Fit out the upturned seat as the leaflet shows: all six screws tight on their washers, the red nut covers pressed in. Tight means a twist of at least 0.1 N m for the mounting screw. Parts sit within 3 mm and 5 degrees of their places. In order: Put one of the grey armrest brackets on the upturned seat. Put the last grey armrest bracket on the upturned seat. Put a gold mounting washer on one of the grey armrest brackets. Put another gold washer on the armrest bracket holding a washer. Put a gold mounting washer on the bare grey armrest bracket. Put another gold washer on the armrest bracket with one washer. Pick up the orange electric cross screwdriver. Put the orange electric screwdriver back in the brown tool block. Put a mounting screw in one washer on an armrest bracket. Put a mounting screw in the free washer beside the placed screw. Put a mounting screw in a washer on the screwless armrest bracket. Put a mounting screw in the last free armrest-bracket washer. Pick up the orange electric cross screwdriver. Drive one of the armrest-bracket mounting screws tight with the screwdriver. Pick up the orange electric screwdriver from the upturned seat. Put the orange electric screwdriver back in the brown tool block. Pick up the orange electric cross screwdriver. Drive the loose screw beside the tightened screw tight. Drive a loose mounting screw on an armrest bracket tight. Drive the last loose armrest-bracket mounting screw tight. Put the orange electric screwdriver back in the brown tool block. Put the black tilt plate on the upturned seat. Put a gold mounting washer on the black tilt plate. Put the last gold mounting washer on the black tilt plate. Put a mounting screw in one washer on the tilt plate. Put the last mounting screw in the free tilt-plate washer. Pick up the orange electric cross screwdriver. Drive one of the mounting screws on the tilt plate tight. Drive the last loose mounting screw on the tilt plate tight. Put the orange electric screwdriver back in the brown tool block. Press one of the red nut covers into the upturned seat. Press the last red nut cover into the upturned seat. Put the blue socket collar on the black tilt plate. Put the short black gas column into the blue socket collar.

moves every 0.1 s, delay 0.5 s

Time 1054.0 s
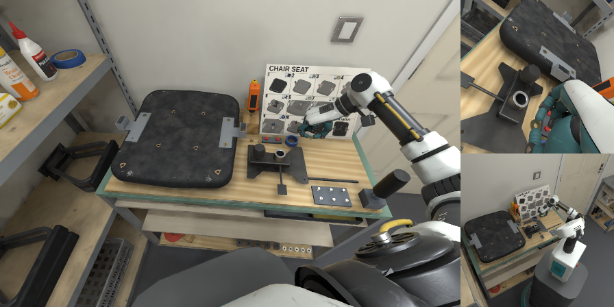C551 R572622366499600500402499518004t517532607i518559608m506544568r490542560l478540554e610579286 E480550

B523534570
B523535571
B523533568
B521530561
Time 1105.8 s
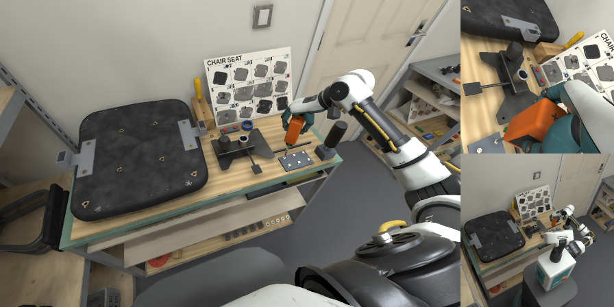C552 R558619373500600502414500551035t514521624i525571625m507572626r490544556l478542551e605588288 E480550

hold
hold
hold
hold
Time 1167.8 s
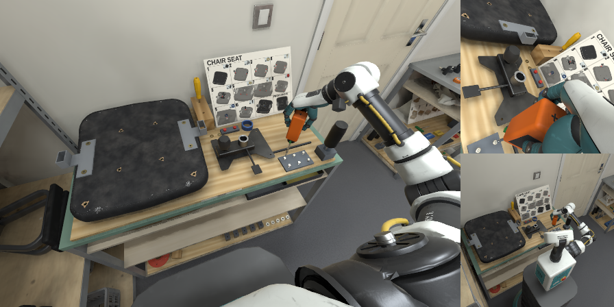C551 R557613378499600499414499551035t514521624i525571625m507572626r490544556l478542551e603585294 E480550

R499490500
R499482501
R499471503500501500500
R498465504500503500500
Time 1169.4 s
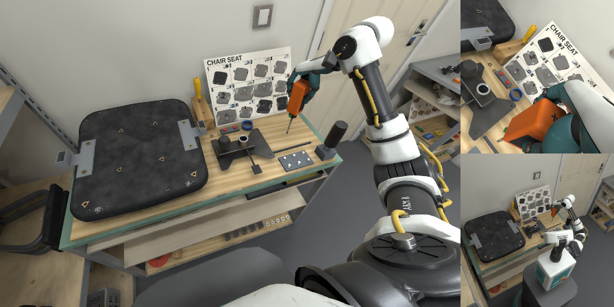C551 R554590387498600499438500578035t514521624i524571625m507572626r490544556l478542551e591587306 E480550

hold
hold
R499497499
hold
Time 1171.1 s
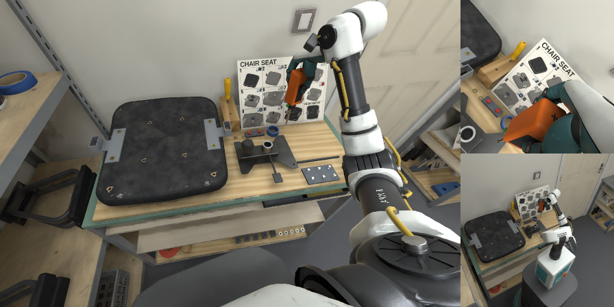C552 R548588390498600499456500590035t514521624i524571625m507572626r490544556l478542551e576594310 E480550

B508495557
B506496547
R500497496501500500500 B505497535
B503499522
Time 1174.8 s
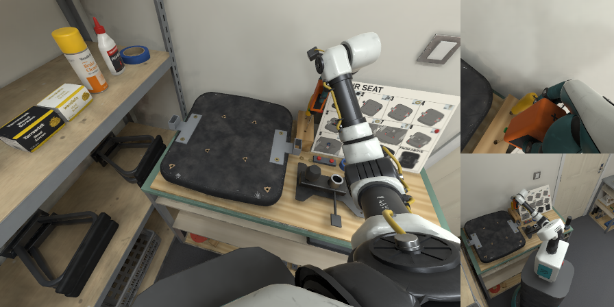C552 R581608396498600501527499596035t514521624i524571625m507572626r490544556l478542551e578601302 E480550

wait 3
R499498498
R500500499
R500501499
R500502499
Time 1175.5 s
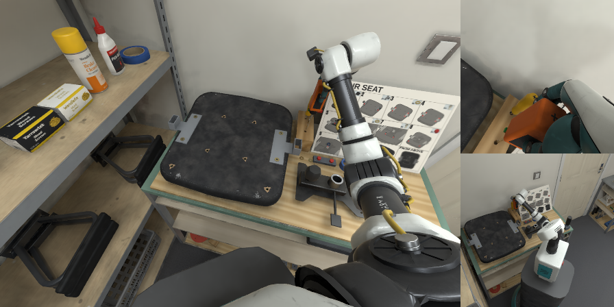C552 R580607396498600501527499596035t514521624i524571625m507572626r490544556l478542551e577601303 E480550

R499503499
R499503499
R499503499
R499503499
R499503498
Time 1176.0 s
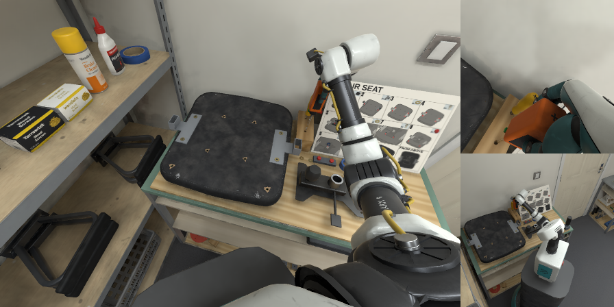C552 R580608396498600501527499596035t514521624i524571625m507572626r490544556l478542551e577601302 E480550

R499503498
R499503498
R499503498
R499503499
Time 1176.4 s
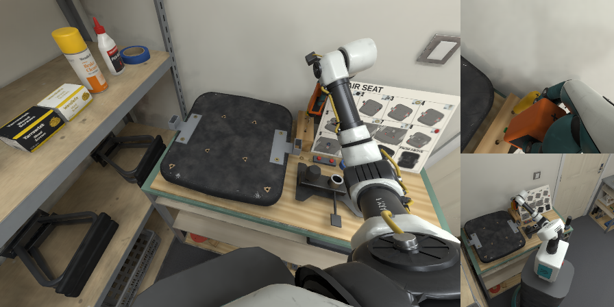C552 R580611396498600501527499596035t514521624i524571625m507572626r490544556l478542551e577602301 E480550

R499503499
R499503498
R500503498
R500503498
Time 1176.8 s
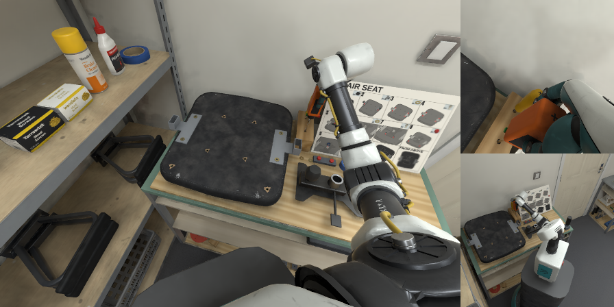C552 R580614396498600501527499596035t514521624i524571625m507572626r490544556l478542551e577603301 E480550

R500503498
R499503498
R499503499
R499504499
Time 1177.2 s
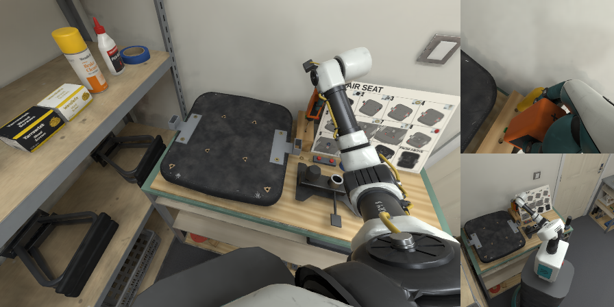C552 R580616396498600501527499596035t514521624i524571625m507572626r490544556l478542551e578604300 E480550

R500503498
R500503498
R500503498
R499503499
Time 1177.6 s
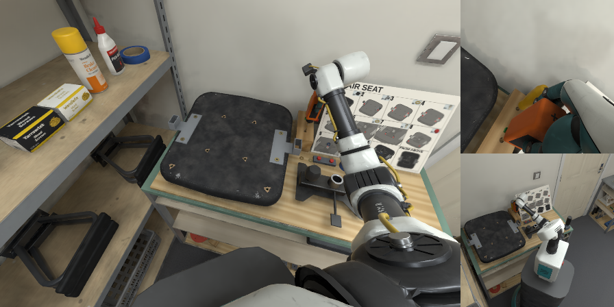C552 R580619396498600501527499596035t514521624i524571625m507572626r490544556l478542551e578605299 E480550

R499503499
R499502498
R499502498
R499502498
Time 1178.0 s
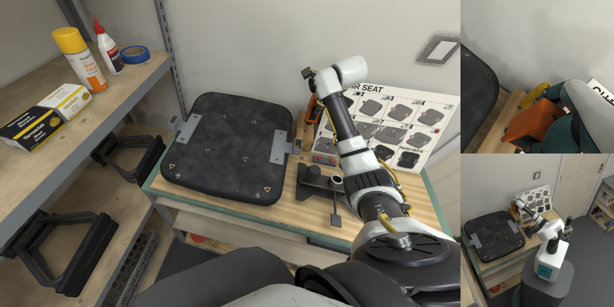C552 R581621396498600501527499596035t514521624i524571625m507572626r490544556l478542551e578606298 E480550

R499503499
R499503499
R499503499
R499502499
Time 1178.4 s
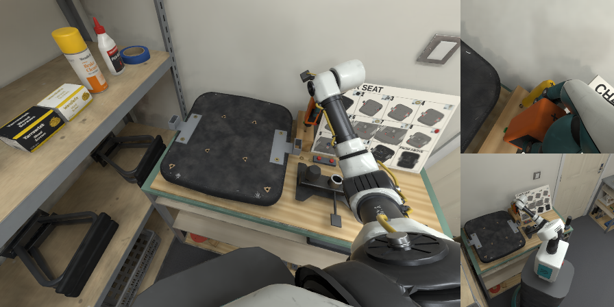C552 R580624396498600501527499596035t514521624i524571625m507572626r490544556l478542551e578607297 E480550

R499497499
hold
R500497499
hold
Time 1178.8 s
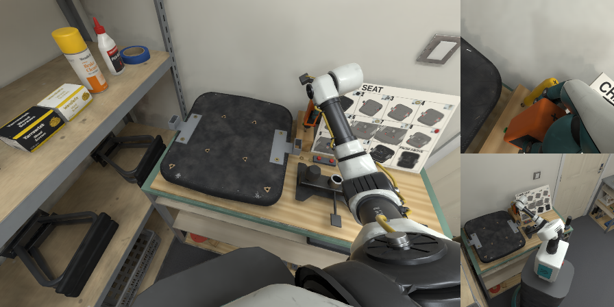C552 R580626396498600501527499596035t514521624i524571625m507572626r490544556l478542551e577607297 E480550

hold
Rt505533489m498483493
R499498498t503522494i498489497m499488496
Rt501505499i500497499m500497499
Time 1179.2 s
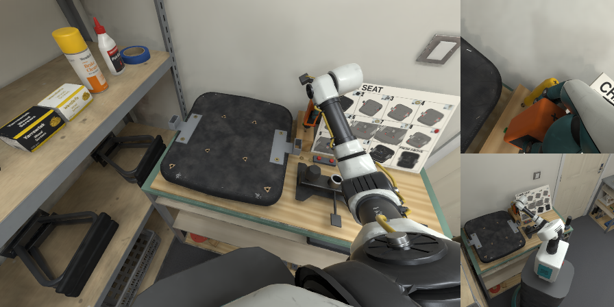C552 R581626396498600501527499596035t514521624i524571625m507572626r490544556l478542551e577607297 E480550

Rt500499500i500501500m501502500
Rt500497500i500504500m500504500
Rt500494500i500507500m500507500r500499501l500500501
Rt500484500i500518500m499517500r500498503l501498503
Rt501487500i500513500m499513500r500496505l500499503
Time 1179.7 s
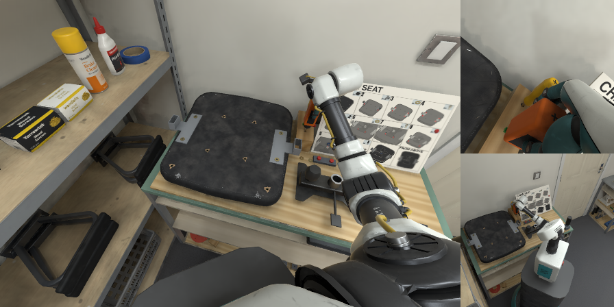C552 R581626396498600501527499596036t514521624i524571625m507572626r490544556l478542551e577607297 E480550

Rt501493500m499507500r500498506l501498505
Ri499500500r500499504
Rr500499503l500500503
Rt500501500r500500502l500500502
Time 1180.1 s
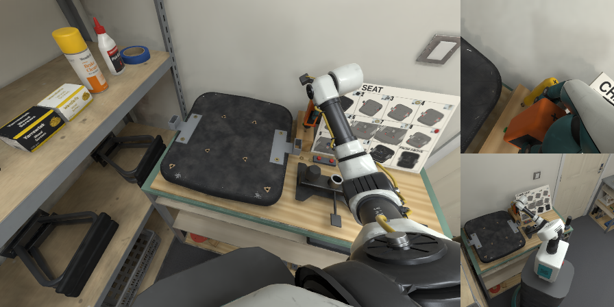C552 R581626396498600501527499596044t514517624i524575625m507576626r490543556l478542551e578607297 E480550

Rr500500502l500500502
hold
Rr500500502
Rl500500501
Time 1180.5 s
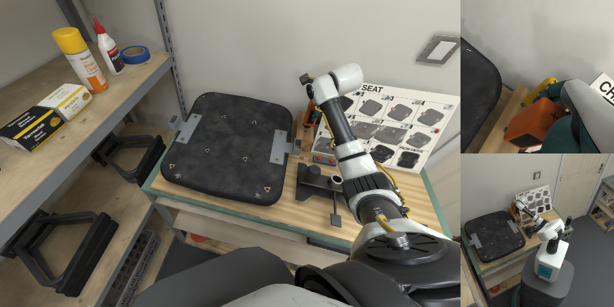C552 R581626396498600501527499596068t515505624i524588625m506588626r490540562l479539556e578607297 E480550

hold
R500495498
R500491498
R500485498
R499481498
R499479499
R499478499
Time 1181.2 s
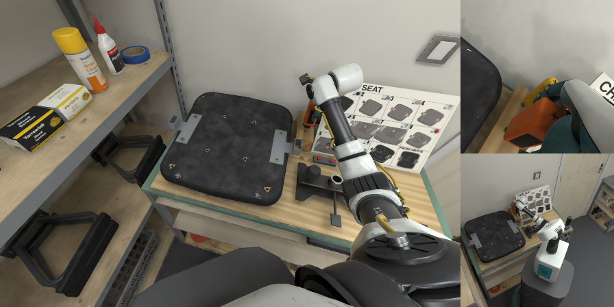C552 R581626396498600501527499596066t515506624i524587626m506588626r490540566l478539559e578607297 E480550

R499477499
R500476499
R500478499
R500480499
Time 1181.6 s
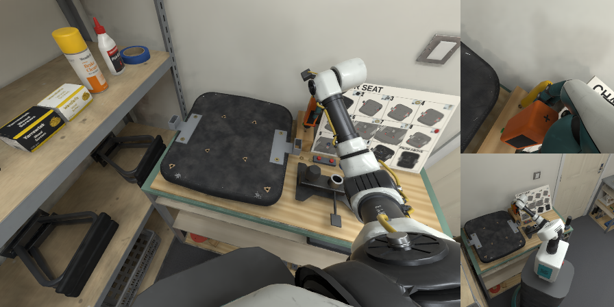C552 R581621396498600501527499596066t515506624i524587626m506588626r490540566l478539560e578606298 E480550

R499484498
R499488499
R499492499
hold
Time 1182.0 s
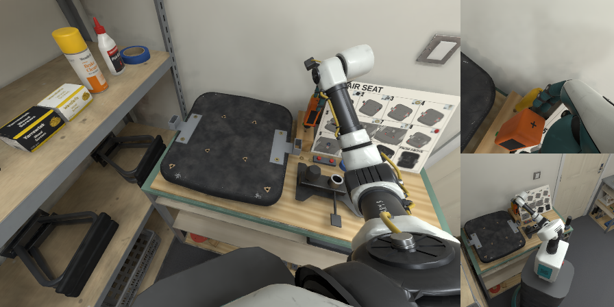C552 R581613396498600501527499596066t515506624i524587626m506588626r490540566l478539560e578603300 E480550

hold
hold
Ri500501500
Rt500497500i499504500m500493498
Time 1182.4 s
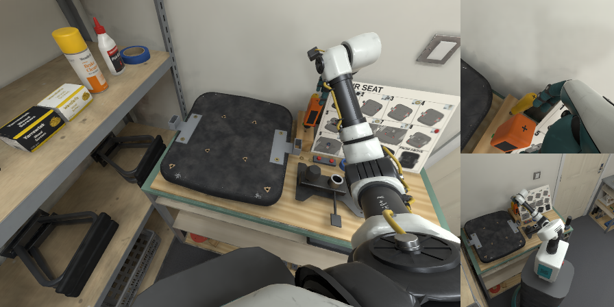C552 R581607396498600501527499596066t515506624i524587626m506588626r490540566l478539560e578600303 E480550

Rt500491500i496510500m499473486
Rt500486500i494512500m499462468
Rt501485499i494511499m500466456
Rt500490498i495508498m501482464
hold
Rm500499493
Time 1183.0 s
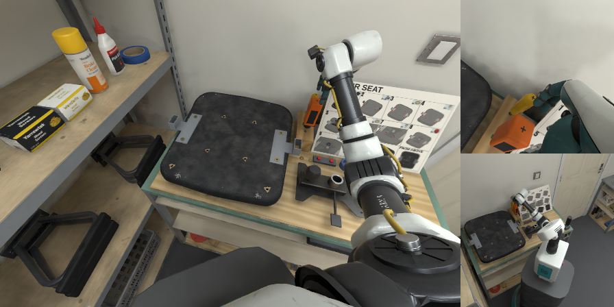C552 R581606396498600501527499596067t515505624i523590626m506583625r490540566l478539560e577600303 E480550

hold
Rm500500499
hold
hold
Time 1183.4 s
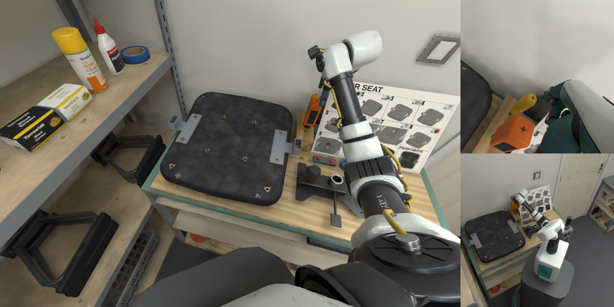C552 R581606396498600501527499596070t515489623i516604624m506544578r490540566l478539560e577600303 E480550

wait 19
R495498491500499500500t500517502i500485502
R489498483500498500500t500518502i500484502
R483499475500497499500t500516501i500485501
R478501470500496499500t500511500i500490500
R473504470500495499500t500512500i500490500
R468507473499495500500t500514500i500490500
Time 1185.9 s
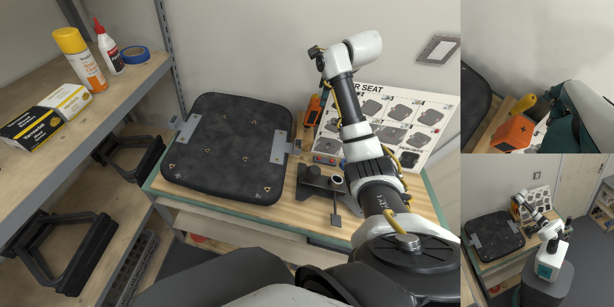C552 R581606396498600501527499596071t515488623i515605624m506543575r490540566l478539560e577600303 E480550

R463511479499495500500t500511500i500490500
R459515484499495500500t500509500i500488500
R457518489499496500500t500508500i500494500
R459520493499497500500t501502500i500493500
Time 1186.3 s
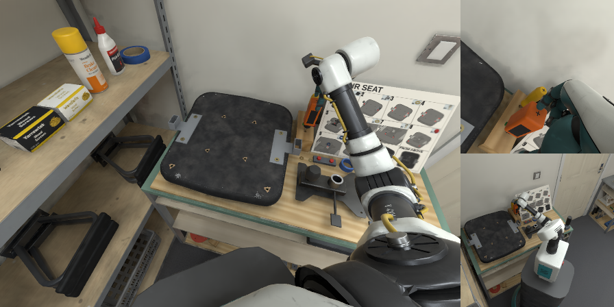C552 R573607386499600502522498597041t515508625i515585626m506543575r490540566l478539560e583603297 E480550

R460520494500497500500t501503500
R461519494500496500500t501504499i501492498m500500499r500501499
R464518494t500500499i500498499m500501500r500501500
R469516496500498500500t500501500
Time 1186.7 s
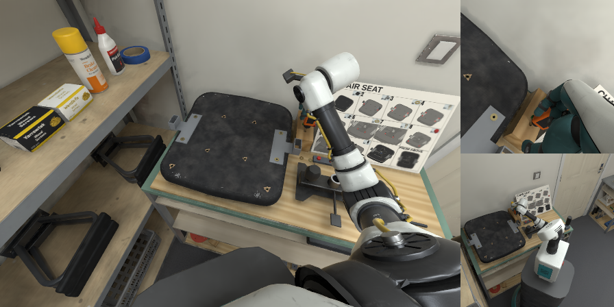C551 R558613378500600501515499599021t515522625i515572626m506543574r490540566l478539560e578611293 E480550

R477512496500498500500i499503501m500500501r500500501
R483508497
R491503498
hold
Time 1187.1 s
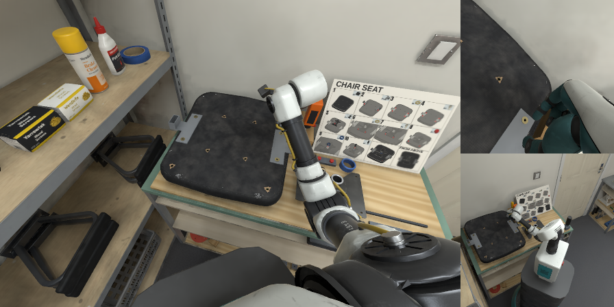C552 R543621376499600501511499599012t516526624i516565625m506543574r490540566l478539560e558622292 E480550

hold
hold
hold
B500500497
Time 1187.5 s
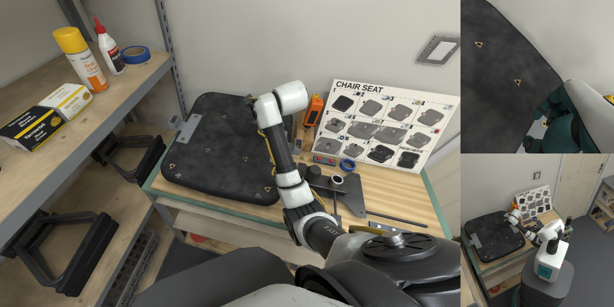C552 R534627375499600500509500600014t515526624i515568626m506543575r490540566l478539560e545626289 E480550

B499500489
R499499498 B498501477
B497502465
B496502454
B495502445
B494503438
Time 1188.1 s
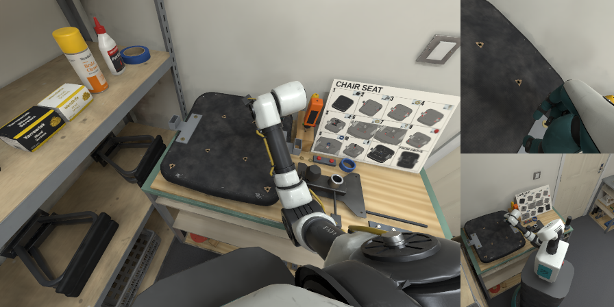C552 R534627375499600500509500600014t515526624i515568626m506543575r490540566l478539560e544627289 E480550

B493504431
B493504426
B494503424
B494503424
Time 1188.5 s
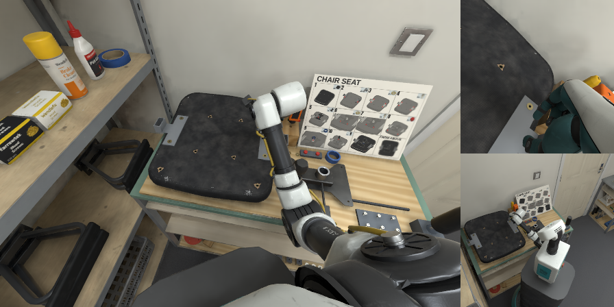C551 R540623374499600500510500600014t515526624i515568626m506543575r490540566l478539560e549623287 E480550

B493504425
R499498499 B493504429
B494503435
B495502442
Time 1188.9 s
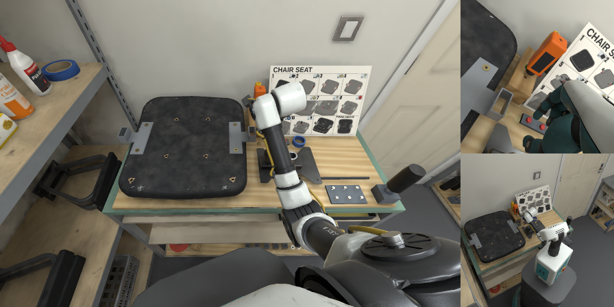C551 R540624376499600500510500599014t515526624i515568626m506543575r490540566l478539560e549624289 E480550

B496502451
B497502462
B498501473
B498500485
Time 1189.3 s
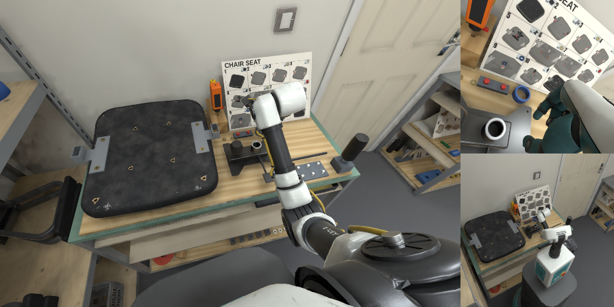C550 R540620379499600500511500599014t515526624i515568626m506543575r490540566l478539560e548620292 E480550

hold
hold
hold
R500504498
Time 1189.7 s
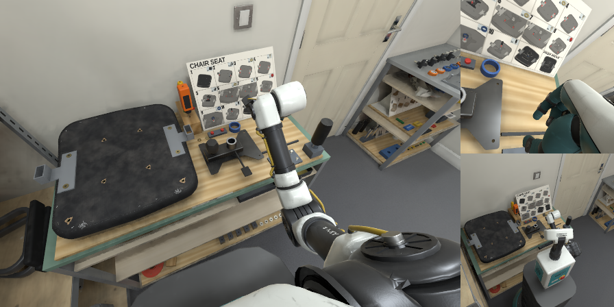C551 R541623382499600501510500600014t515526624i515568626m506543575r490540566l478539560e550623295 E480550

R502511497
R505520496
R507527496
R507531495500499500500
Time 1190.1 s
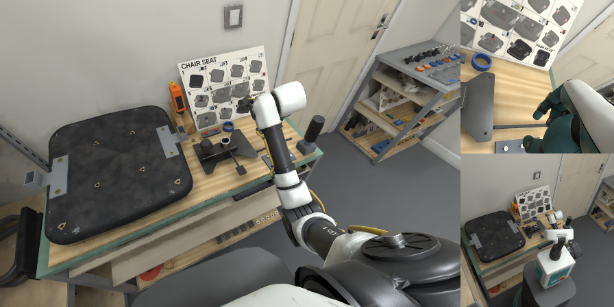C551 R536622377499600501509500600014t515526624i515568626m506543575r490540566l478539560e546622290 E480550

R507531495
R506532496
R504533497501500499500
R502530497
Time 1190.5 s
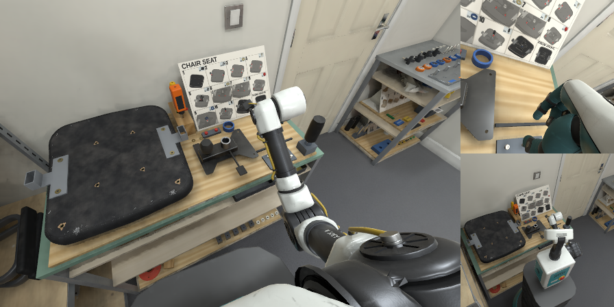C551 R537626376499600500509500600014t515526624i515568626m506543575r490540566l478539560e548623287 E480550

R500525498
R499518499
R499513499
R499506499
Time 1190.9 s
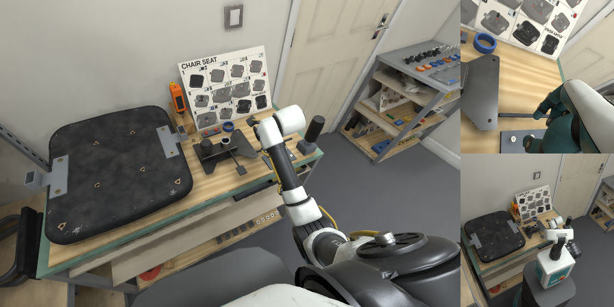C551 R540640375499600500508500600014t515526624i515568626m506543575r490540566l478539560e553626280 E480550

hold
hold
hold
hold
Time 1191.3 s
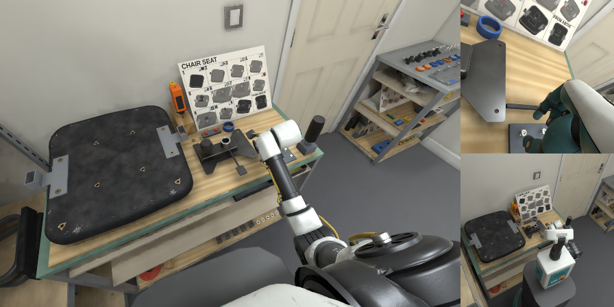C551 R540651374500600501508499600014t515526624i515568626m506543575r490540566l478539560e553628275 E480550

hold
R500499500
hold
hold
R500498499
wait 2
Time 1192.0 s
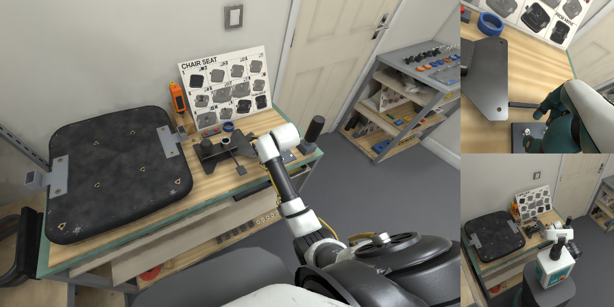C551 R540653374500600501508499600014t515526624i515568626m506543575r490540566l478539560e552628274 E480550

R500501499
R501504498
R502506498
R502506498
R501506498
R500507498
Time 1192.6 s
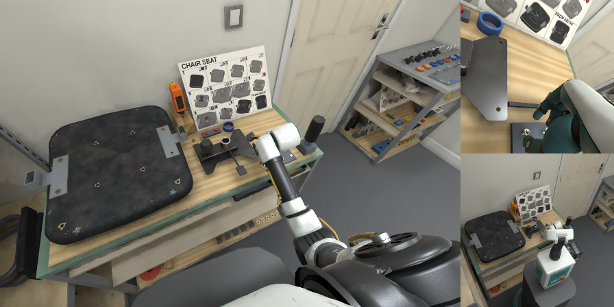C551 R541653374500600501508499600014t515526624i515568626m506543575r490540566l478539560e553628274 E480550

R500506499
R500504499
hold
R499500499
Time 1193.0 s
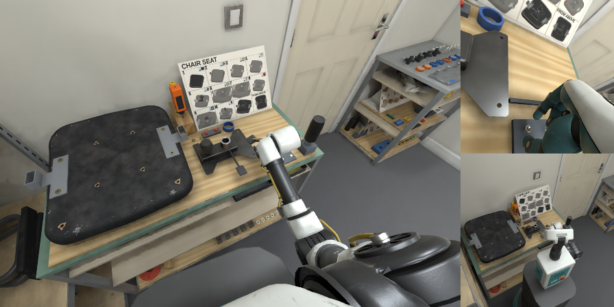C551 R541656374500600501508499600014t515526624i515568626m506543575r490540566l478539560e553629273 E480550

hold
hold
hold
hold
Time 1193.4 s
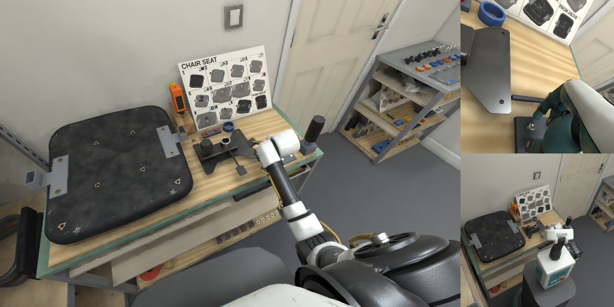C551 R542659374500600501508499600014t515526624i515568626m506543575r490540566l478539560e554629272 E480550

R498498500
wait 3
Rt499506500i500494500
hold
Ri501493500
